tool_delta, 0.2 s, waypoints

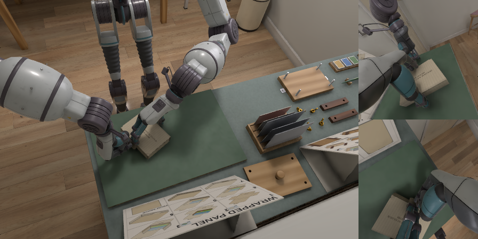R -120 899 402, 51 74 43, -53 67 -52, 0, tips 29 54 100, 27 55 151, 9 55 93. L -47 891 465, -14 98 -14, 71 20 67, 110, tips 21 7 153, 30 -123 155, 6 -124 155. Base. Camera 940, 7 86 50, 100 -8 0

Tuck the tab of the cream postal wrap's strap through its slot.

R501514488500500500500t501501500i500503502m500500500 L500501505498501499499t500500500i500501499m498503501 B500500499
